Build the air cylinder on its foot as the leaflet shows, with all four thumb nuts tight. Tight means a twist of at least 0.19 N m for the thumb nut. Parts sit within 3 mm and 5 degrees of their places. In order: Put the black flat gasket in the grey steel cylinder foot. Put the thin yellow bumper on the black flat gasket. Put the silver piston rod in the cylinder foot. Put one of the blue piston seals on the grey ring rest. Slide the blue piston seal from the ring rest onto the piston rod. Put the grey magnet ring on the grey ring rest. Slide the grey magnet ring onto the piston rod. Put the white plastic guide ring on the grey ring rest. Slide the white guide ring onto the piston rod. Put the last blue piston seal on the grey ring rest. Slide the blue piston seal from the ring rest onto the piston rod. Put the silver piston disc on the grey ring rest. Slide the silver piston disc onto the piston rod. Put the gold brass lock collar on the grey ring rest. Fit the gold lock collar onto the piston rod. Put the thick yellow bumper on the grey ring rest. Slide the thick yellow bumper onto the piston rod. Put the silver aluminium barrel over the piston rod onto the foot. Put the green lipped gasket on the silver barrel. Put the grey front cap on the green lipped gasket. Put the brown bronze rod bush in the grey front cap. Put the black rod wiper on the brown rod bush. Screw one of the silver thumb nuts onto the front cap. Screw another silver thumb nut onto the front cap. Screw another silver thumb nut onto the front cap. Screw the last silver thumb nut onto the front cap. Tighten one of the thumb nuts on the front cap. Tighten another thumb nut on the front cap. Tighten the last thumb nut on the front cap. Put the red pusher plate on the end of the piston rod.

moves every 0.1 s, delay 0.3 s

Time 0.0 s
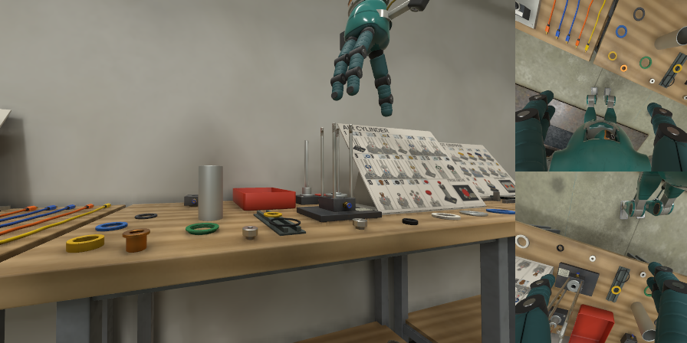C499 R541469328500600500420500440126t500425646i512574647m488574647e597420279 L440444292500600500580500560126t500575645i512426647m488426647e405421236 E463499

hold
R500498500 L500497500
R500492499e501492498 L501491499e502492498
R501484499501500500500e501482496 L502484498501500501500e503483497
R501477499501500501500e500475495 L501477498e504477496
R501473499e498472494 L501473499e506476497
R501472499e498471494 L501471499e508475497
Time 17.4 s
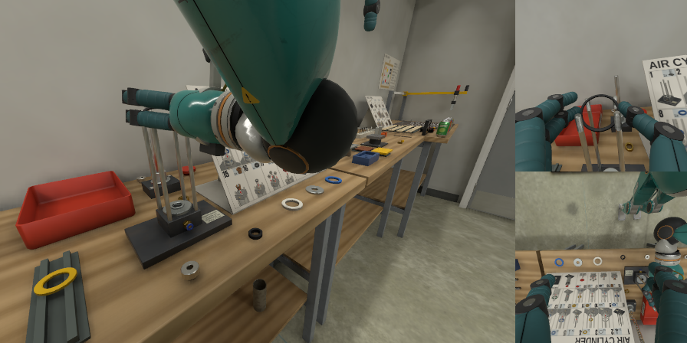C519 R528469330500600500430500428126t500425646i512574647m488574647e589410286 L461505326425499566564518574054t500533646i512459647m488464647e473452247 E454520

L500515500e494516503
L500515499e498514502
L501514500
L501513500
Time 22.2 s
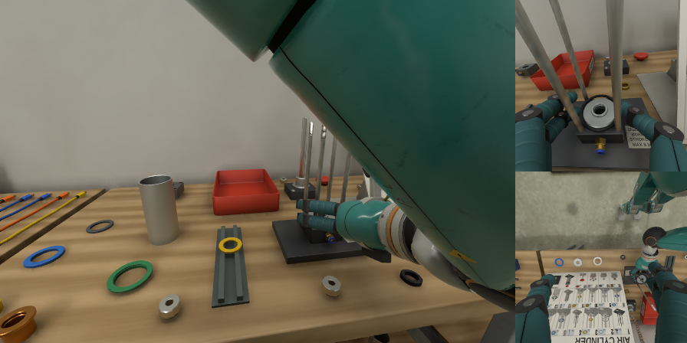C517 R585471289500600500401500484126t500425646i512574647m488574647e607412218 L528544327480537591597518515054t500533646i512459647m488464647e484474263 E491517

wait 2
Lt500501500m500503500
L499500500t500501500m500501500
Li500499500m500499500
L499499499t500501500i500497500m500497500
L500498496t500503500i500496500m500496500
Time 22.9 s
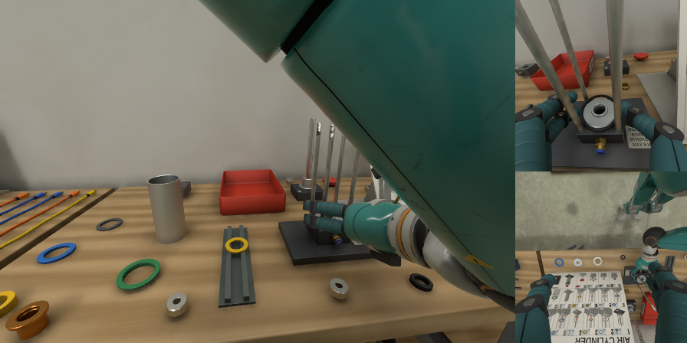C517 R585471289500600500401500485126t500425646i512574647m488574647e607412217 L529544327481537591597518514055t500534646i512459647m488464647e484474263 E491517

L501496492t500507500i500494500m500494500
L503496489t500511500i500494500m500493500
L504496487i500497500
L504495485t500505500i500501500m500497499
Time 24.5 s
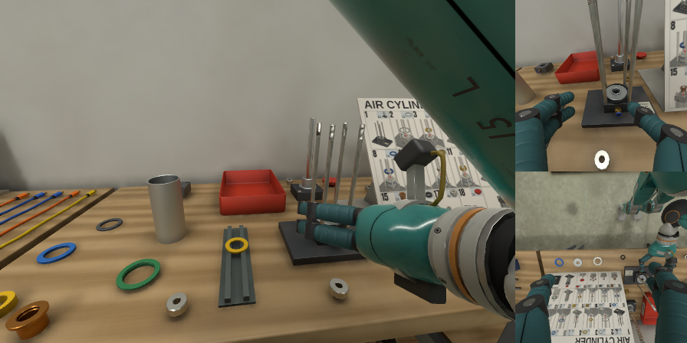C517 R585471289500600500401500485126t500425646i512574647m488574647e607412217 L520537309483539590598518511074t500546646i512455647m488455646e477460266 E491517

L462508511497502501500
L464508512497502501500
L467508512497502501500
L471508513
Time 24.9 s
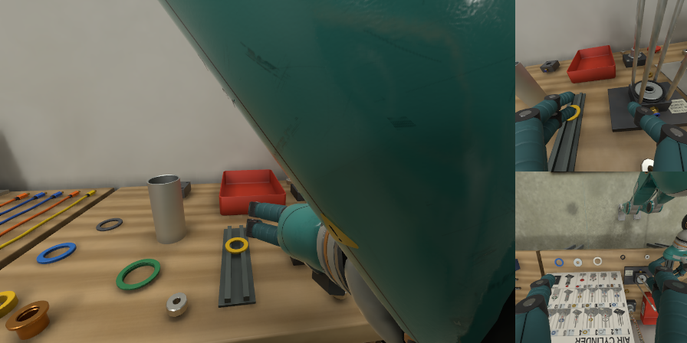C517 R585471289500600500401500485126t500425646i512574647m488574647e607412217 L503539313485543589598520506074t500546646i512455647m488455646e464456271 E491517

L476510513498501500500
L485513509
L492514505e499509502
L497510502
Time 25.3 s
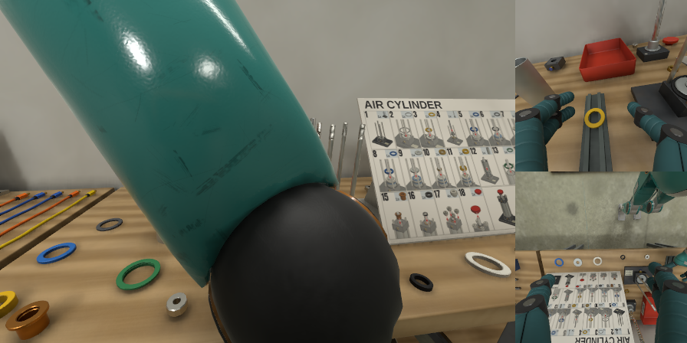C517 R585471289500600500401500485126t500425646i512574647m488574647e607412217 L490543318487545588598521503074t500546646i512455647m488455646e454455273 E491517

hold
hold
hold
L502505500t500496500i500504500m500505500
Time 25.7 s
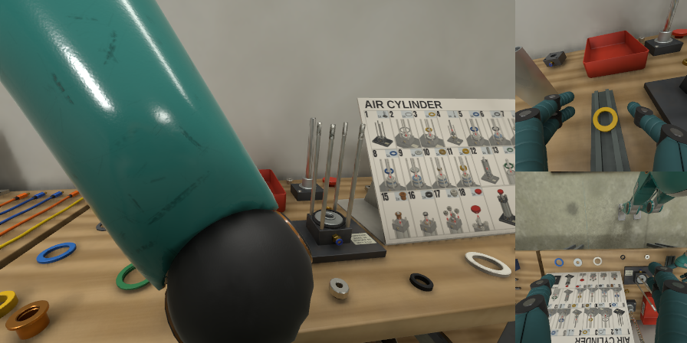C517 R585470289500600500401500485126t500425646i512574647m488574647e607412217 L486548320488546588598521502074t500546646i512455647m488455646e453458274 E491517

L503510500t500488500i500512500m500512500
L502512499500500501500i500512500
L501510499t500498500i500502500m500502500
L501508500t500494499i500505500m500505500
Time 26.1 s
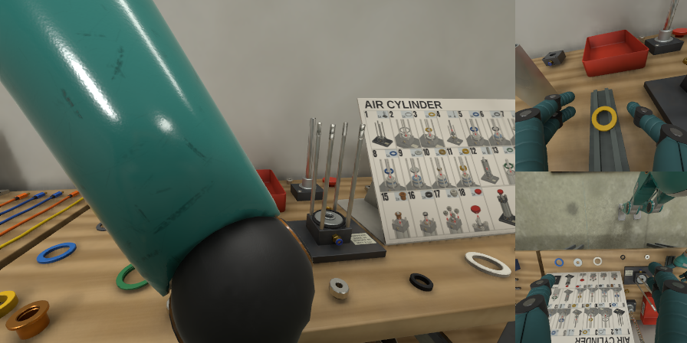C517 R585470289500600500401500485126t500425646i512574647m488574647e607412217 L487550320488547588598521503065t500542646i512459647m488460646e454460274 E491517

L500507500t500498500i500501500m500501500
L500505500t500494499i500505499m500504499
Lt500499500i500501500m500501500
Li500501500
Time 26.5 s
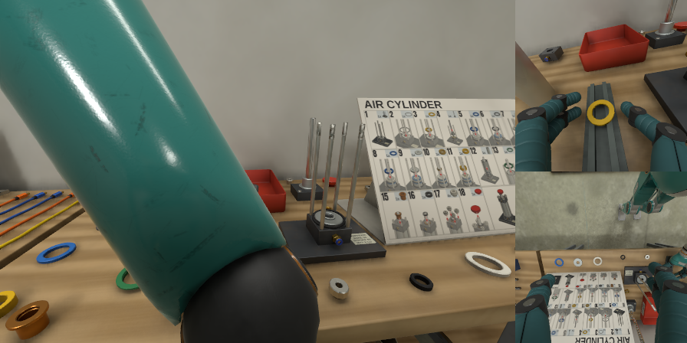C517 R585470289500600500401500485126t500425646i512574647m488574647e607412217 L487554320487546588598522503051t500534645i512466647m488466646e455463274 E491517

Lt500501500
Lt500494500m500504500
Lt500494500m500503501
Lm500503501
Lt500497500m500503501
Lm500503501
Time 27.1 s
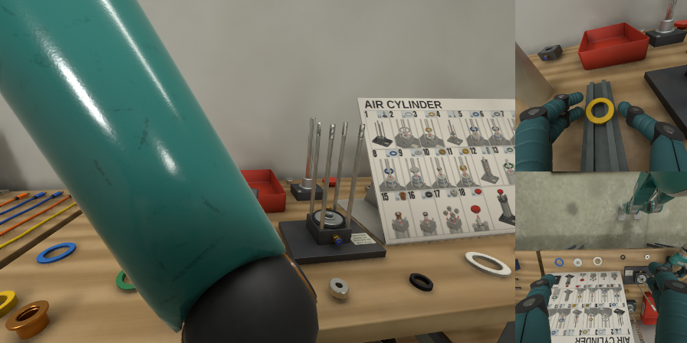C517 R585470289500600500401500485126t500425646i512574647m488574647e607412217 L487554320487546588598522503045t500530645i512467646m488469646e455464274 E491517

Lm500504500
Lm500504500
Lm500505500
Lt500498500
hold
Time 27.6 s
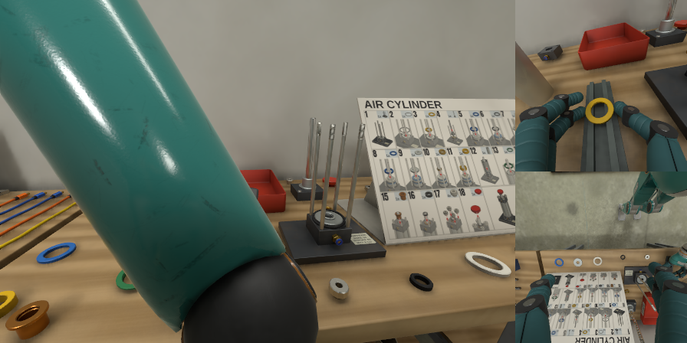C517 R585470289500600500401500485126t500425646i512574647m488574647e607412217 L487554320487546588598522503039t500526645i512467646m488472648e455464274 E491517

Lt500497500
Lt500496500
hold
L500499500
L500495500
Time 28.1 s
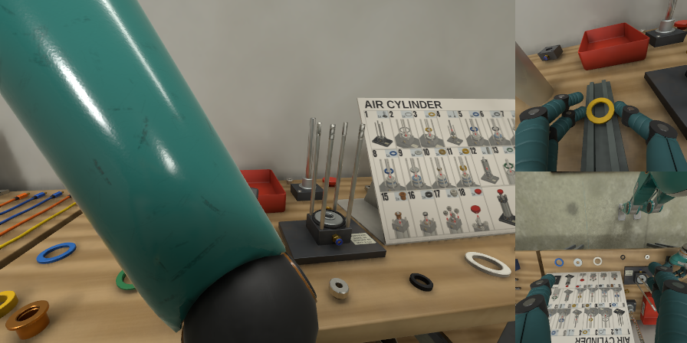C517 R585470289500600500401500485126t500425646i512574647m488574647e607412217 L487554320487546588598522503038t500526646i512467646m488473648e455464274 E491517

L499491500
L500489500
L501488499
L502485500
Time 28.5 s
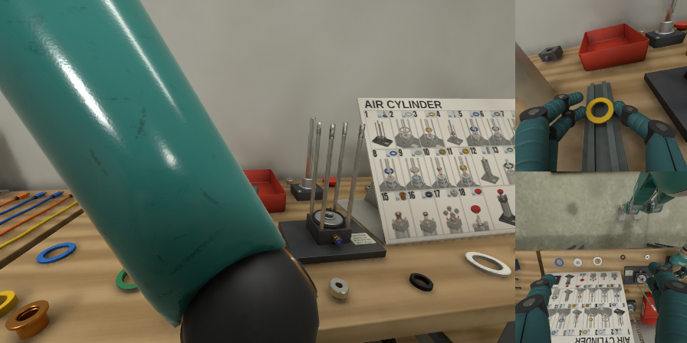C517 R585470289500600500401500485126t500425646i512574647m488574647e607412217 L487552320487546588598522503038t500525646i512467646m488473649e455462274 E491517

L503483500500499500500
L503481499
L504479499e501481496
L505476501500499500500e501479494
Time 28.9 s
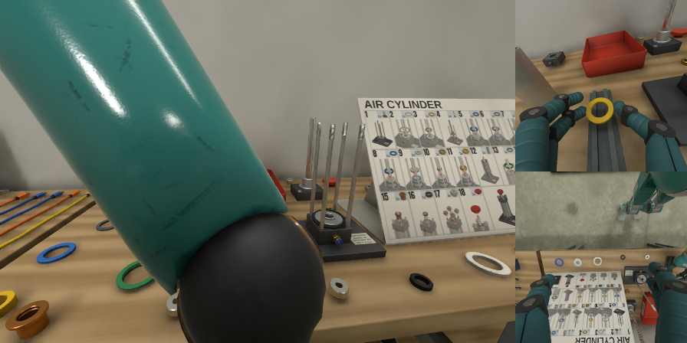C517 R585470289500600500401500485126t500425646i512574647m488574647e607412217 L488546320487546588598522503038t500525646i512467646m488473649e454457274 E491517

L506474501e500479494
L506472501500499500500e499478494
L505473501500498500500
L507469502500498500500
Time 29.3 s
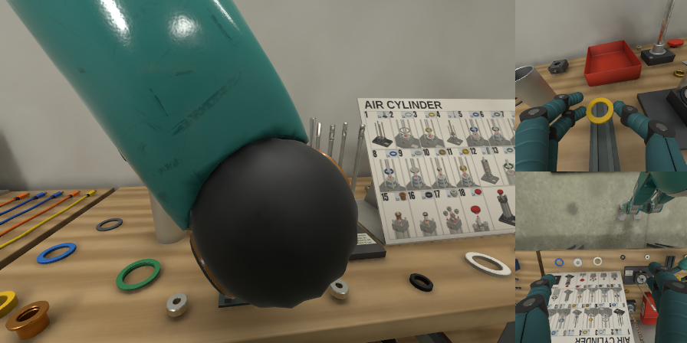C517 R585471289500600501401500485126t500425646i512574647m488574647e607412217 L490536320486546588598522504038t500525646i512467646m488473649e454448271 E491517

L510467502
L512466502500498500500
L514466502
L517465503500498500500e508479488
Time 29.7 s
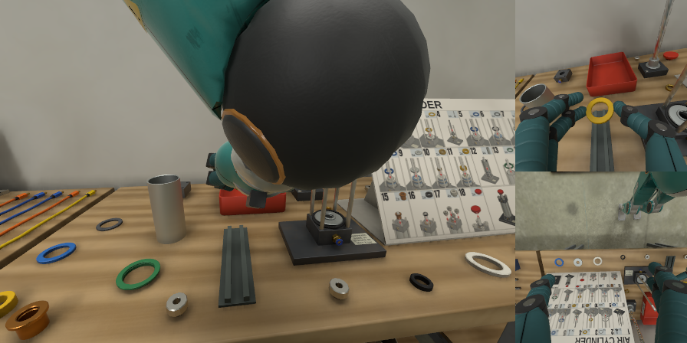C517 R585471289500600500401500485126t500425646i512574647m488574647e607412217 L493522320484547587597522506038t500525646i512467646m488473649e453439268 E491517

L520464504500498500500
L524465504500498500500
L526467504500498500500
L531470505500498500500
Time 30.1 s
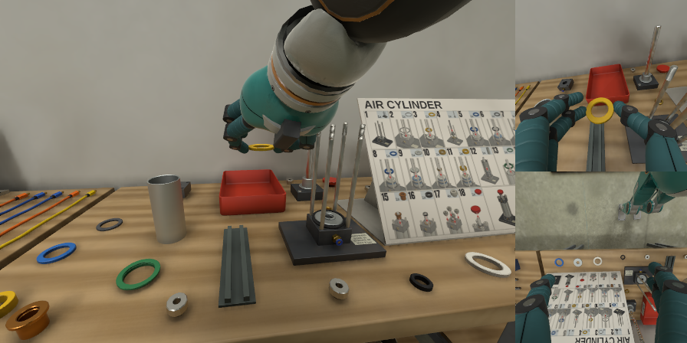C517 R585471289500600500401500485126t500425646i512574647m488574647e607412217 L500507321482547587597522509038t500525646i512467646m488473649e456430263 E491517

L535475506500498500500
L535483507
L533491507501499500500
L530499507
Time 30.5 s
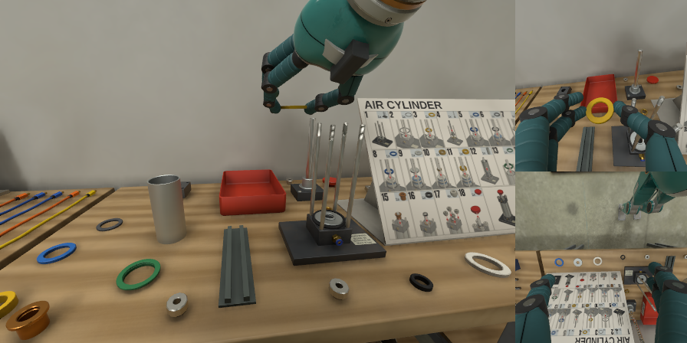C517 R585471289500600500401500485126t500425646i512574647m488574647e607412217 L514494324479547586597522512038t500525646i512467646m488473649e464428260 E491517

L525506506500499500500
L517513504
L509515502
L504510501
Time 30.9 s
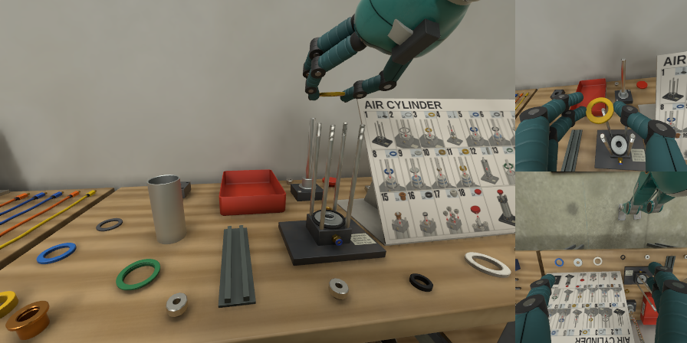C517 R585471289500600500401500485126t500425646i512574647m488574647e607412217 L526493326477547585597522514038t500525646i512467646m488473649e475434259 E491517

L501503500
hold
hold
L500503499499500500500
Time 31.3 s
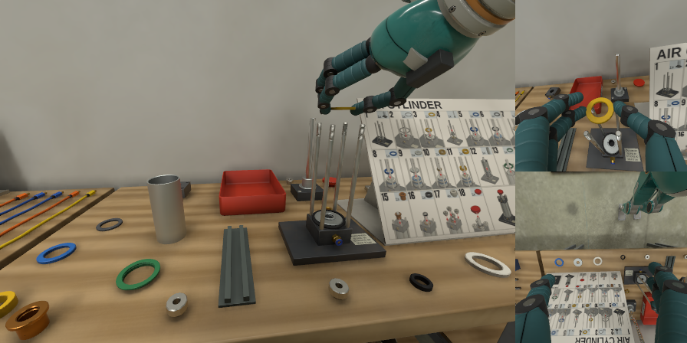C517 R585471289500600500401500485126t500425646i512574647m488574647e607412217 L529497327477547585597522514038t500525646i512467646m488473649e478437259 E491517

L500506499498500500500
L500508499
L501508500499500500500
L500511500499500500500
L500514499
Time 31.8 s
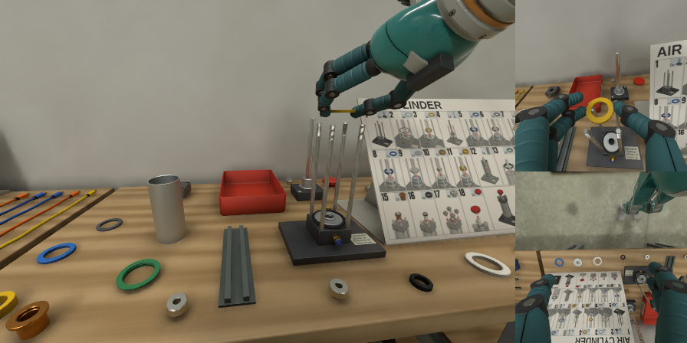C517 R585471289500600500401500485126t500425646i512574647m488574647e607412217 L529499327477548585597522514038t500525646i512467646m488473649e478438259 E491517

L500516499
L501518500
L501522500
L501525500
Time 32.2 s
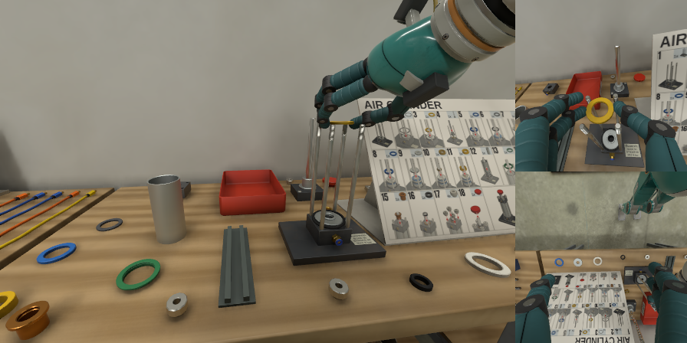C517 R585471289500600500401500485126t500425646i512574647m488574647e607412217 L529504326477549584597522514038t500525646i512467646m488473649e479441260 E491517

L500527501
L500529501
L499530500
L500528500
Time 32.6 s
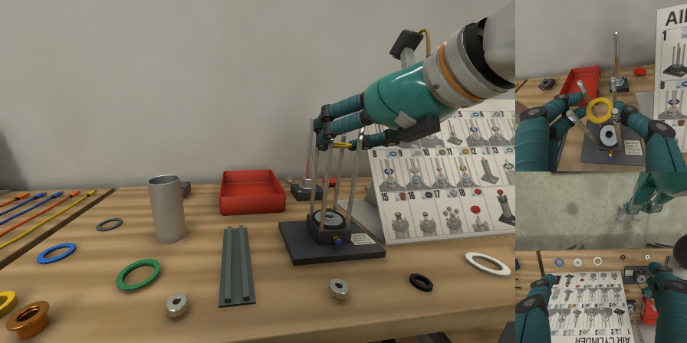C517 R585471289500600500401500485126t500425646i512574647m488574647e607412217 L529514326477549584597522514038t500525646i512467646m488473649e481448261 E491517

L500525500
L500523499
L500520500
L500518500
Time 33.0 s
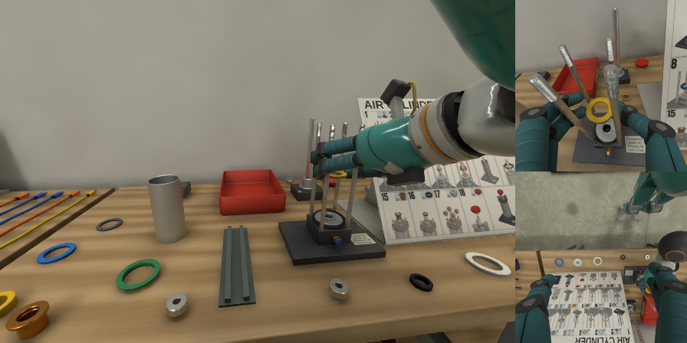C517 R585471289500600500401500485126t500425646i512574647m488574647e607412217 L529527327477549584597522514038t500525646i512467646m488473649e483456262 E491517

L499517500
L500516500
L499514500
L499510500
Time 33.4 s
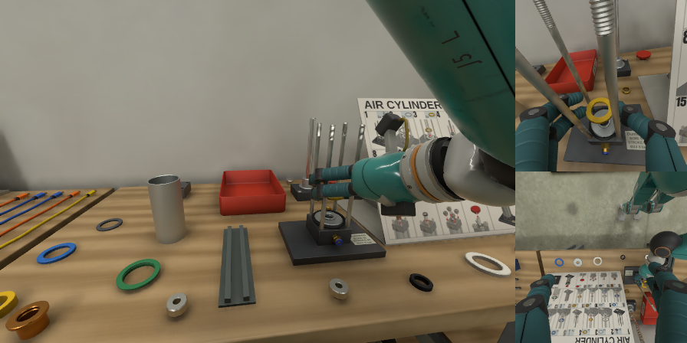C517 R585471289500600500401500485126t500425646i512574647m488574647e607412217 L529535327477549584597522514038t500525646i512467646m488473649e485463262 E491517

hold
L500502500
hold
hold
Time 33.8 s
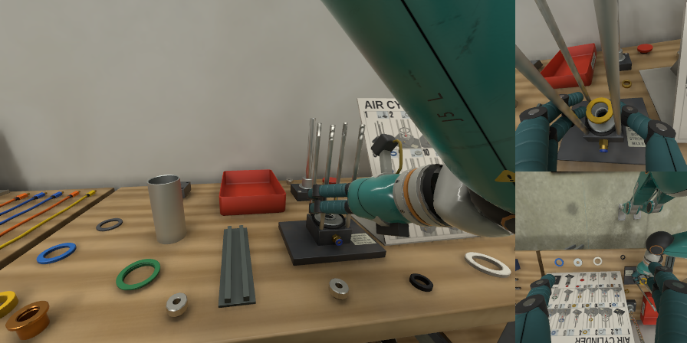C517 R585471289500600500401500485126t500425646i512574647m488574647e607412217 L529540327477549584597522514038t500525646i512467646m488473649e485466262 E491517

hold
L500501500
L500503500501500500500
L500505500
L500504500
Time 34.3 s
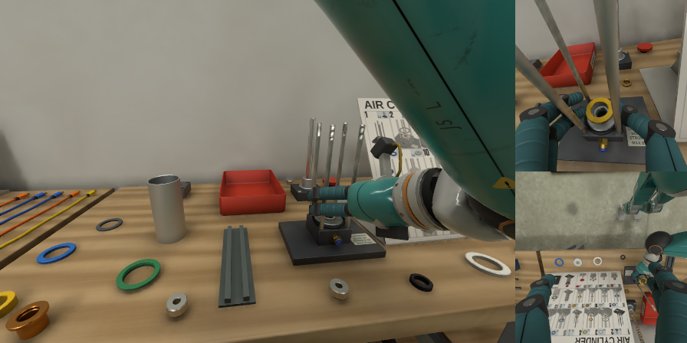C517 R585471289500600500401500485126t500425646i512574647m488574647e607412217 L529541327477549584597522514038t500525646i512467646m488473649e485466262 E491517

hold
hold
hold
L501501500
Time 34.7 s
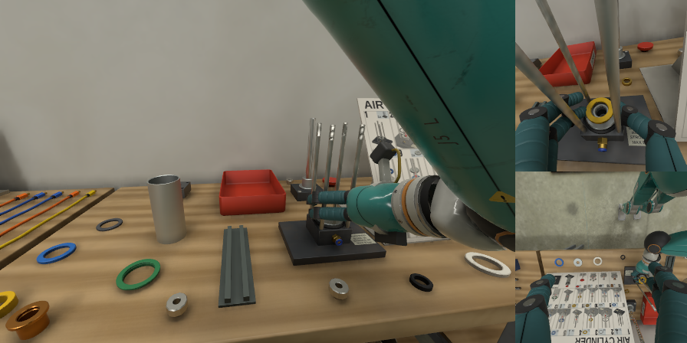C517 R585471289500600500401500485126t500425646i512574647m488574647e607412217 L529542327477548585597522514038t500525646i512467646m488473649e486468262 E491517

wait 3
Lt500500499m500502500
Lt500499500m500501500
L499499499t500501500i500498500m500498500
Lt500503500i500497500m500497500
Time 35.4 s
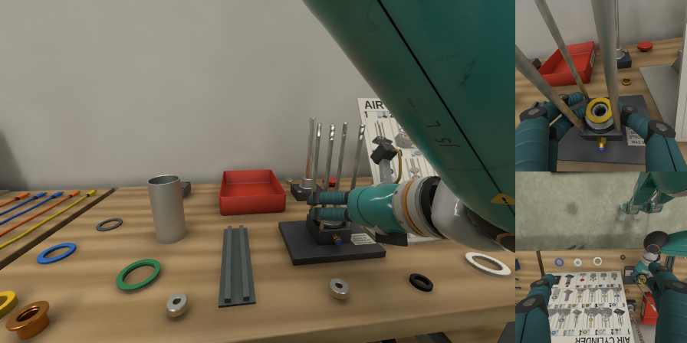C517 R585471289500600500401500485126t500425646i512574647m488574647e607412217 L529543327477548585597522514038t500526646i512467646m488473649e486468262 E491517

L500498496t500504500i500495500m500496500
L502496493t500510500i500492500m500491499
L503494490t500516499i500485500m500485498
L503494487t500516499i500486500m500486498
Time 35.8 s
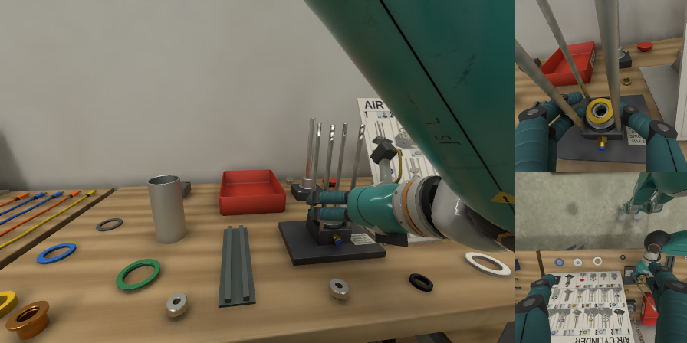C517 R585471289500600500401500485126t500425646i512574647m488574647e607412217 L529542326477548584597522514044t500529646i512465646m488470649e486467262 E491517

L503493486i500493500
L503492485t500504500i500500499m500496499
L504493483i500504500m500499500
L505493481
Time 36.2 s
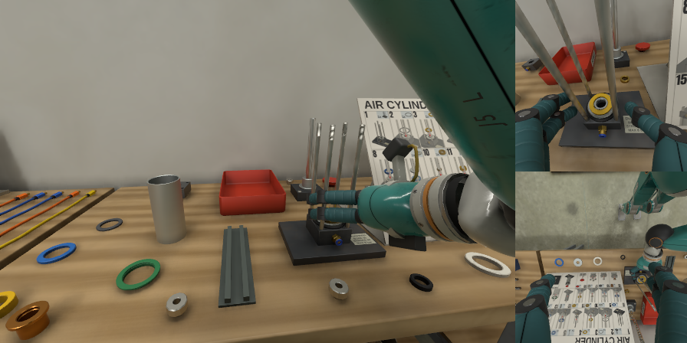C517 R585471289500600500401500485126t500425646i512574647m488574647e607412217 L530539320477548585597522514075t500545645i512451647m488456647e487464261 E491517

L503490481499500499500
L498487483497501499500
L489483490494502499500
L480481498490503498500
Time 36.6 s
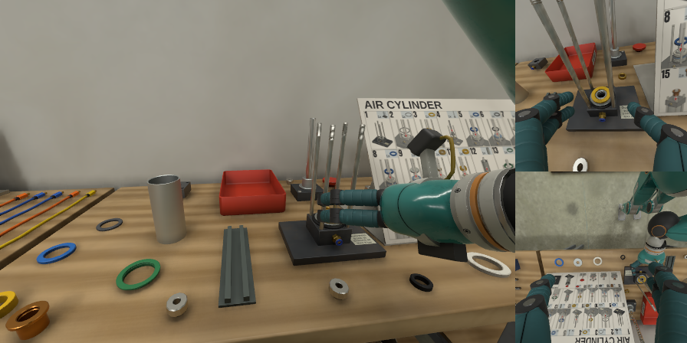C517 R585471289500600500401500485126t500425646i512574647m488574647e607412217 L532536312478549584597521513075t500546646i512454647m488454647e487459260 E491517

L473480505488504497500
L470480508486505497500
L469479508484506497500
L467478508483506497500
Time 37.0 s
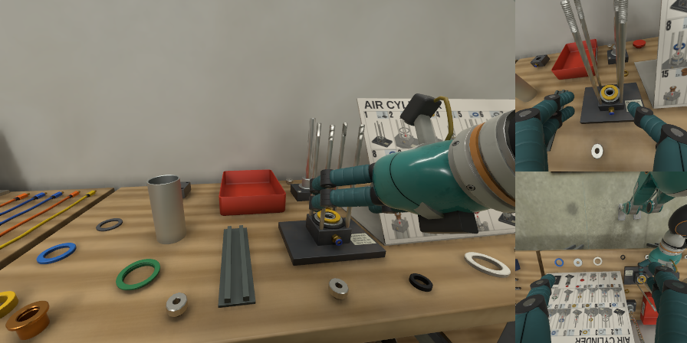C517 R585471289500600500401500485126t500425646i512574647m488574647e607412217 L524528311483560578598520506075t500546646i512455647m488454647e475448265 E491517

L464478510481506497500
L461479512480507498500
L458480513478508499500
L456481514477508499500
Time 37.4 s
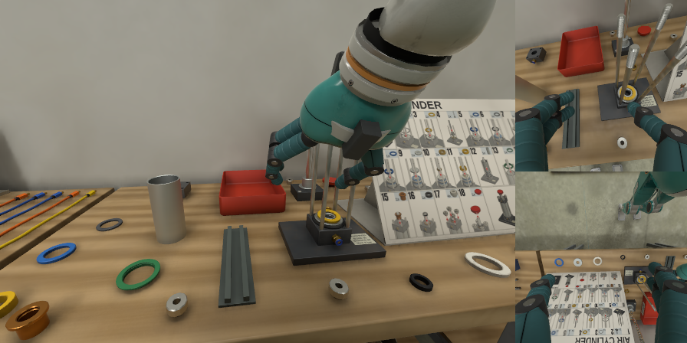C517 R585471289500600500401500485126t500425646i512574647m488574647e607412217 L510519314493578562599515493074t500546646i512455647m488454647e449438268 E491517

L458484515478508499500
L460486515480508500500
L464487515482507501500
L468487515484506501500
